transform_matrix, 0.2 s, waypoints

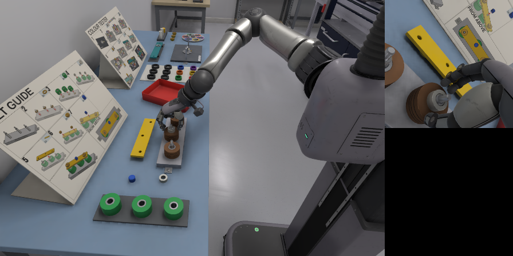R 485 -158 869, 0 0 -100, 100 1 0, 40, tips 13 13 104, 20 65 106, 5 65 105, -8 34 55. Base. Camera 374 466 1396, 5 -77 -64, -100 -9 3
matrix: -0.007 1.000 -0.004 0.485 1.000 0.007 -0.001 -0.158 -0.001 -0.004 -1.000 0.869; gripper: 0.040; thumb: 0.013 0.013 0.104; index: 0.020 0.065 0.106; middle: 0.005 0.065 0.105; ring: -0.008 0.034 0.055
base: 0.000 0.000 0.000

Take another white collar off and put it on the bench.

matrix: -0.007 1.000 -0.004 0.485 1.000 0.007 0.000 -0.158 0.000 -0.004 -1.000 0.867; gripper: 0.018; thumb: 0.013 0.025 0.104; index: 0.020 0.052 0.106; middle: 0.005 0.053 0.105; ring: -0.008 0.034 0.054
